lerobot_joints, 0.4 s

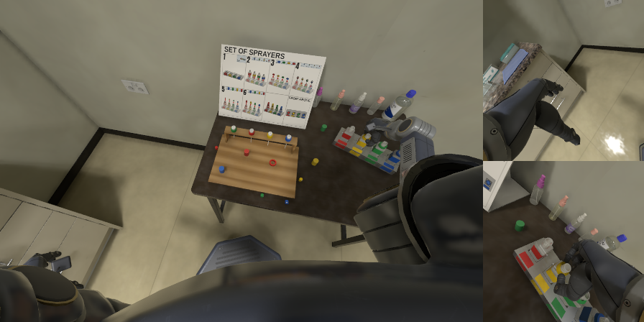R joints -94 -44 118 57 50 -47 -20, 438 -617 75, 1 -1 -100, 92 -38 1, 14, tips 18 26 107, 18 65 108, 6 45 63, -10 43 56, -22 42 51. L joints 49 -22 32 130 32 -79 -32, 179 430 165, 0 0 -100, -77 -64 0, 96, tips 15 12 123, 21 -106 124, 4 -106 125, -13 -107 122, -28 -104 102. Torso joints 650. Base. Camera 95 -15 743, 46 -10 -88, -21 -98 0
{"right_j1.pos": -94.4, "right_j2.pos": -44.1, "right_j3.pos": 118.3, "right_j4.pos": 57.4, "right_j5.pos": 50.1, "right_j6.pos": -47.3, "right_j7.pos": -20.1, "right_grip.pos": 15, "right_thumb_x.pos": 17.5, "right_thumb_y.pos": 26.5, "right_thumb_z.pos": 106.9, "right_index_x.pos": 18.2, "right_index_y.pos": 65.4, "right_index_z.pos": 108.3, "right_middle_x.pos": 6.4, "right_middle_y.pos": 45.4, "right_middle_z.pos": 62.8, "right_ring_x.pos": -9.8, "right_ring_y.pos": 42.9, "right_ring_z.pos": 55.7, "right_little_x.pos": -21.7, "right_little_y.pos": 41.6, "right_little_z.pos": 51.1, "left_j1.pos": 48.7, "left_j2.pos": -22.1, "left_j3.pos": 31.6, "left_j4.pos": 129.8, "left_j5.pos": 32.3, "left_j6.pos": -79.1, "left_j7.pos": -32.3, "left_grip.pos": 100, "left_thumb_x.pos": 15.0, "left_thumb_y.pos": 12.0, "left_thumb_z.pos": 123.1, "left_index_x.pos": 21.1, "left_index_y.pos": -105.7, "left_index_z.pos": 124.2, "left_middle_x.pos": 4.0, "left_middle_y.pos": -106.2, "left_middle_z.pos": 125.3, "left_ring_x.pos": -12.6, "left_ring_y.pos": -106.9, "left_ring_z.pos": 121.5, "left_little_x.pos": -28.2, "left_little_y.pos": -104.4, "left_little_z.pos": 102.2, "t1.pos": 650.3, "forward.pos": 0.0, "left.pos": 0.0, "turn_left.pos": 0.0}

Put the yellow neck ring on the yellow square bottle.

{"right_j1.pos": -94.3, "right_j2.pos": -44.0, "right_j3.pos": 118.2, "right_j4.pos": 57.6, "right_j5.pos": 49.9, "right_j6.pos": -47.4, "right_j7.pos": -19.9, "right_grip.pos": 11, "right_thumb_x.pos": 17.5, "right_thumb_y.pos": 26.9, "right_thumb_z.pos": 106.4, "right_index_x.pos": 18.1, "right_index_y.pos": 63.9, "right_index_z.pos": 107.3, "right_middle_x.pos": 6.5, "right_middle_y.pos": 45.0, "right_middle_z.pos": 62.8, "right_ring_x.pos": -10.0, "right_ring_y.pos": 42.7, "right_ring_z.pos": 55.5, "right_little_x.pos": -21.1, "right_little_y.pos": 41.2, "right_little_z.pos": 51.2, "left_j1.pos": 48.7, "left_j2.pos": -22.1, "left_j3.pos": 31.6, "left_j4.pos": 129.8, "left_j5.pos": 32.3, "left_j6.pos": -79.1, "left_j7.pos": -32.3, "left_grip.pos": 100, "left_thumb_x.pos": 15.0, "left_thumb_y.pos": 12.0, "left_thumb_z.pos": 123.1, "left_index_x.pos": 21.1, "left_index_y.pos": -105.7, "left_index_z.pos": 124.2, "left_middle_x.pos": 4.0, "left_middle_y.pos": -106.2, "left_middle_z.pos": 125.3, "left_ring_x.pos": -12.6, "left_ring_y.pos": -106.9, "left_ring_z.pos": 121.5, "left_little_x.pos": -28.2, "left_little_y.pos": -104.4, "left_little_z.pos": 102.2, "t1.pos": 650.3, "forward.pos": 0.1, "left.pos": -0.1, "turn_left.pos": 0.0}
